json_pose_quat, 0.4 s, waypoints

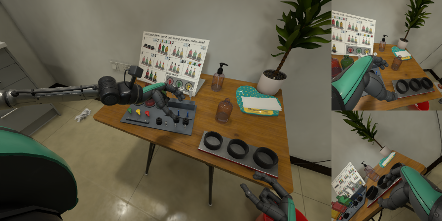R 376 -100 830, 53 84 -14, 84 -54 0, 42, tips 15 14 125, 24 72 126, 7 70 126, -10 40 66, -22 39 60. L 461 185 960, 11 -75 -65, -99 -13 -2, 78, tips 15 -1 125, 24 -93 126, 6 -93 126, -10 -40 66, -22 -39 59. Base. Head 27 39. Camera 127 39 1304, 61 35 -71, 45 -89 -5
{"right": {"position": [0.376, -0.100, 0.830], "rotation": [0.315, -0.662, -0.364, -0.574], "gripper": 0.042, "thumb": [0.015, 0.014, 0.125], "index": [0.024, 0.072, 0.126], "middle": [0.007, 0.070, 0.126], "ring": [-0.010, 0.040, 0.066], "little": [-0.022, 0.039, 0.060]}, "left": {"position": [0.461, 0.185, 0.960], "rotation": [0.269, 0.679, -0.602, 0.322], "gripper": 0.078, "thumb": [0.015, -0.001, 0.125], "index": [0.024, -0.093, 0.126], "middle": [0.006, -0.093, 0.126], "ring": [-0.010, -0.040, 0.066], "little": [-0.022, -0.039, 0.059]}, "base": [0.000, 0.000, 0.000], "head": [0.470, 0.679]}

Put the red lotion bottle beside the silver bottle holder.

{"right": {"position": [0.376, -0.100, 0.818], "gripper": 0.017, "thumb": [0.015, 0.031, 0.125], "index": [0.024, 0.062, 0.126], "middle": [0.007, 0.061, 0.126], "little": [-0.021, 0.039, 0.060]}, "left": {"position": [0.484, 0.210, 0.988], "rotation": [0.138, 0.710, -0.672, 0.158], "little": [-0.021, -0.039, 0.059]}}
